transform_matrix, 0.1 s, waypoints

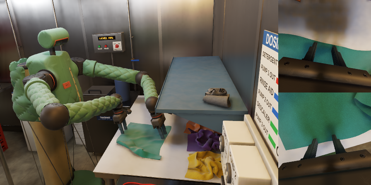R 589 -132 920, 17 -1 -99, -5 -100 0, 44. L 855 -154 923, 28 -3 -96, -9 -100 0, 44. Base. Camera 1104 -1336 1646, -29 89 -34, 96 28 -8
right matrix: 0.984 -0.054 0.169 0.589 -0.053 -0.999 -0.012 -0.132 0.170 0.003 -0.985 0.920; gripper: 0.044
left matrix: 0.955 -0.091 0.283 0.855 -0.087 -0.996 -0.028 -0.154 0.284 0.002 -0.959 0.923; gripper: 0.044
base: 0.000 0.000 0.000

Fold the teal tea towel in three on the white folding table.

right matrix: 0.983 -0.043 0.178 0.589 -0.043 -0.999 -0.005 -0.133 0.178 -0.003 -0.984 0.918
left matrix: 0.955 -0.090 0.282 0.855 -0.086 -0.996 -0.028 -0.155 0.283 0.002 -0.959 0.921
